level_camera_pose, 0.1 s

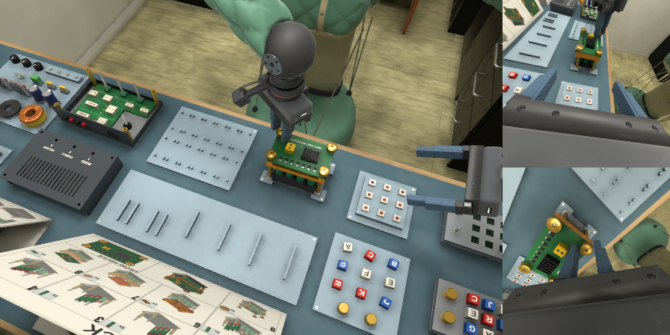R 54 603 453, 0 100 0, -54 0 84, 27. L 293 562 319, -85 41 34, 37 0 93, 96. Base. Camera 698, -1 86 52, 100 1 0
R513651363500600500446500584027 L573640330415541534537500593096 B500500500

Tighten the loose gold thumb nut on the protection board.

R514651364500600500413500549027
